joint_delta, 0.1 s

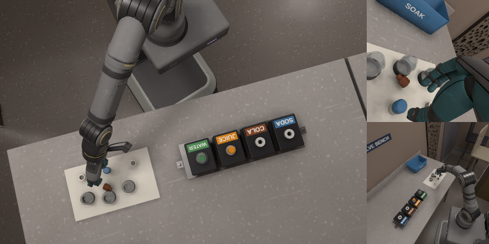R joints 41 25 -17 102 21 18 -17, 365 -412 91, 0 0 -100, 58 -81 -1, 38, tips 13 14 105, 18 65 105, 4 64 106. Torso joints 537. Base. Camera 484 -203 1094, -11 8 -99, 54 84 0

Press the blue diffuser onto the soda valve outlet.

R504502504503503494496501t500499500i500501500m500500500 B500500500
